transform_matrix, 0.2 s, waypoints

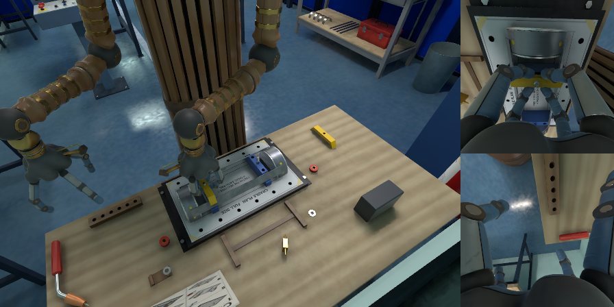R 300 -521 150, 0 0 -100, 76 -64 0, 149, tips 0 -84 179, 144 0 159, 0 85 179, -146 0 158. L 372 -89 99, -1 0 -100, -48 -88 1, 31, tips 0 24 177, 23 2 177, -2 -26 177, -27 -3 177. Base. Camera 885 -69 813, -65 11 -75, 23 97 -6
right matrix: 0.644 0.765 0.003 0.300 0.765 -0.644 0.002 -0.521 0.003 0.001 -1.000 0.150; gripper: 0.149; thumb: 0.000 -0.084 0.179; index: 0.144 0.000 0.159; middle: 0.000 0.085 0.179; ring: -0.146 0.000 0.158
left matrix: 0.876 -0.482 -0.012 0.372 -0.482 -0.876 -0.004 -0.089 -0.009 0.009 -1.000 0.099; gripper: 0.031; thumb: 0.000 0.024 0.177; index: 0.023 0.002 0.177; middle: -0.002 -0.026 0.177; ring: -0.027 -0.003 0.177
base: 0.000 0.000 0.000

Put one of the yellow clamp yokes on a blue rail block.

right matrix: 0.644 0.765 0.003 0.300 0.765 -0.644 0.001 -0.520 0.003 0.001 -1.000 0.151; index: 0.147 0.000 0.157; ring: -0.145 0.000 0.158
left matrix: 0.876 -0.482 -0.010 0.373 -0.482 -0.876 -0.004 -0.089 -0.007 0.009 -1.000 0.089; gripper: 0.017; thumb: -0.002 0.009 0.170; index: 0.005 -0.013 0.166; middle: 0.013 -0.007 0.166; ring: -0.006 0.012 0.165
